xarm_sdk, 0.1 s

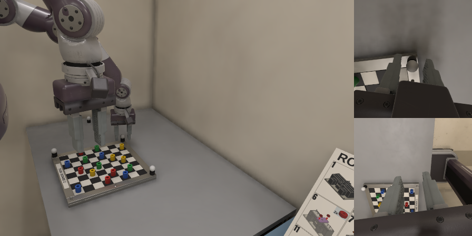R 279 -340 292, 0 0 -100, -99 -17 0, 34. L 527 104 42, 5 16 -99, 96 -30 0, 40. Base. Camera 170 -783 533, 53 75 -39, 83 -55 7
right.set_servo_cartesian([279.4, -339.6, 292.3, 179.9, 0.0, -80.1])
right.set_gripper_position(305)
left.set_servo_cartesian([527.1, 103.6, 42.3, 179.8, -9.7, 72.8])
left.set_gripper_position(359)
base.move(0.0, 0.0, 0.0)

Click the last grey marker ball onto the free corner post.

right.set_servo_cartesian([279.5, -339.5, 292.2, 180.0, 0.0, -80.1])
left.set_servo_cartesian([527.3, 104.8, 57.4, 180.0, -9.7, 72.8])
base.move(-0.1, 0.0, 0.0)
